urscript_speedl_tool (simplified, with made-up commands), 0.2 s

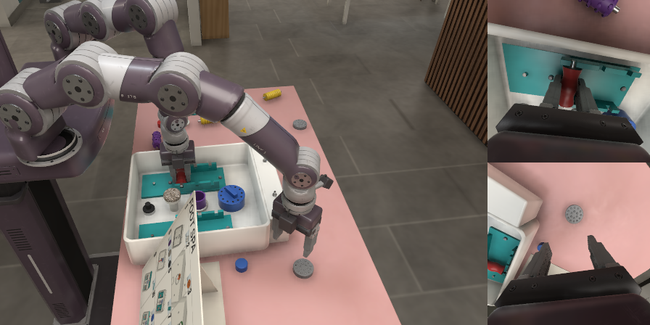R 113 723 559, 0 100 0, 79 0 -61, 70. L -187 808 864, -1 100 6, 99 0 14, 30. Base. Camera 1637, 0 66 75, 100 0 0

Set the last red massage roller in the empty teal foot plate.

right: speedl(in_tool([0.000, 0.000, 0.000, 0.00, 0.00, 0.00]), a=5)
right: rq_move(65)
left: speedl(in_tool([0.000, 0.001, 0.011, 0.00, 0.00, 0.00]), a=5)
left: rq_move(187)
set_base([0.000, 0.000, 0.00])
